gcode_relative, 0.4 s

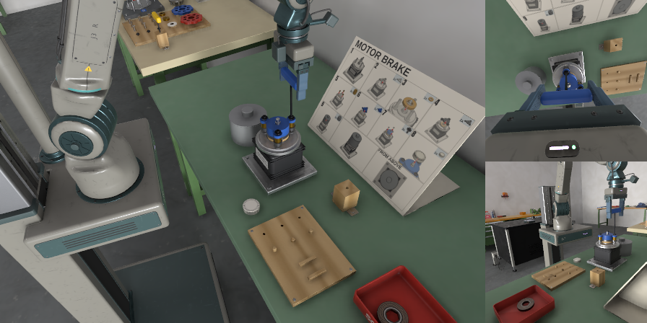R 539 14 264, 0 1 -100, 6 -100 -1, 84. Base. Camera 247 -672 737, 15 70 -70, 95 -29 -8

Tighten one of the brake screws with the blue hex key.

G91 G1 X0.3 Y1.1 Z-0.2 A-0.6 B0.2 C-51.5 S74.1
